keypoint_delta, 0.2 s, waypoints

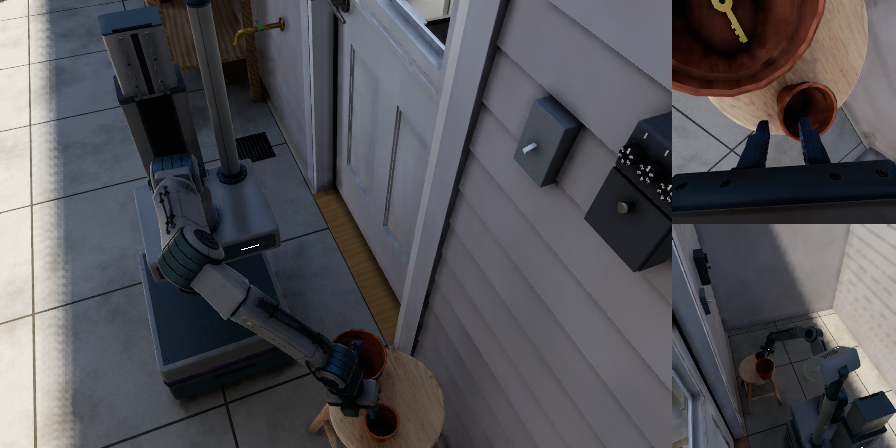R 73 1184 447, 29 96 -5, 94 -29 -19, 32. Camera 1735, 1 76 65, 100 -1 0

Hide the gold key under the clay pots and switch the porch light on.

R506525500502500498502499498
